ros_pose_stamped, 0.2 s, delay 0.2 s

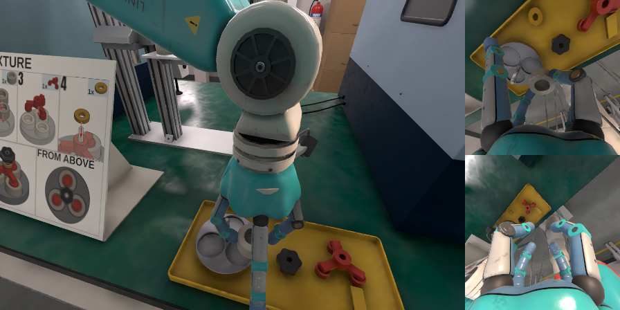R 312 -176 297, -1 1 -100, -100 4 1, 38, tips 0 -26 123, 26 0 123, 0 26 123, -26 0 123. L 317 20 86, -6 0 -100, 14 -99 -1, 35, tips 0 23 122, 81 0 120, 0 -25 122, -86 0 117. Base. Head 12 36. Camera 162 17 331, 79 16 -59, 20 -98 0
right_pose: {position: {x: 0.3123, y: -0.1764, z: 0.2972}, orientation: {x: -0.692, y: 0.722, z: 0.005, w: 0.000}}
right_gripper: {position: 0.0380}
right_thumb: {thumb_x: 0.0000, thumb_y: -0.0258, thumb_z: 0.1233}
right_index: {index_x: 0.0256, index_y: 0.0000, index_z: 0.1233}
right_middle: {middle_x: 0.0000, middle_y: 0.0255, middle_z: 0.1233}
right_ring: {ring_x: -0.0256, ring_y: 0.0000, ring_z: 0.1233}
left_pose: {position: {x: 0.3175, y: 0.0197, z: 0.0865}, orientation: {x: -0.997, y: -0.071, z: 0.031, w: 0.000}}
left_gripper: {position: 0.0347}
left_thumb: {thumb_x: 0.0000, thumb_y: 0.0226, thumb_z: 0.1221}
left_index: {index_x: 0.0813, index_y: 0.0000, index_z: 0.1198}
left_middle: {middle_x: 0.0000, middle_y: -0.0255, middle_z: 0.1225}
left_ring: {ring_x: -0.0856, ring_y: 0.0000, ring_z: 0.1171}
base: {forward: 0.0000, left: 0.0000, turn_left: 0.000}
head: {pan: 0.202, tilt: 0.631}

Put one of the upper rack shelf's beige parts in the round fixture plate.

right_pose: {position: {x: 0.3124, y: -0.1764, z: 0.2971}, orientation: {x: -0.692, y: 0.722, z: 0.005, w: 0.000}}
right_gripper: {position: 0.0382}
right_index: {index_x: 0.0259, index_y: 0.0000, index_z: 0.1234}
right_middle: {middle_x: 0.0000, middle_y: 0.0259, middle_z: 0.1234}
right_ring: {ring_x: -0.0259, ring_y: 0.0000, ring_z: 0.1234}
left_pose: {position: {x: 0.3174, y: 0.0180, z: 0.0729}, orientation: {x: -0.997, y: -0.072, z: 0.030, w: -0.001}}
left_gripper: {position: 0.0200}
left_thumb: {thumb_x: 0.0000, thumb_y: -0.0069, thumb_z: 0.1030}
left_index: {index_x: 0.0862, index_y: 0.0000, index_z: 0.1162}
left_middle: {middle_x: 0.0000, middle_y: 0.0164, middle_z: 0.0913}
left_ring: {ring_x: -0.0857, ring_y: 0.0000, ring_z: 0.1173}
